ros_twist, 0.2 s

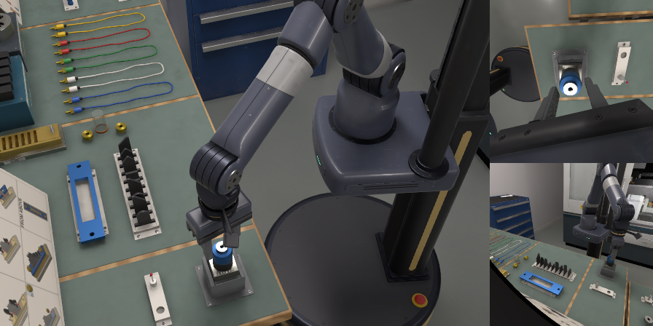R 418 376 130, 0 0 -100, 87 48 0, 47. Base. Camera 413 985 1054, -4 -66 -75, -100 7 0

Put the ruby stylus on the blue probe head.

twist: {linear: {x: 0.075, y: 0.004, z: 0.066}, angular: {x: 0.00, y: 0.00, z: 1.79}}
gripper: {position: 0.028}
cmd_vel: {linear: {x: 0.000, y: 0.000}, angular: {z: 0.00}}
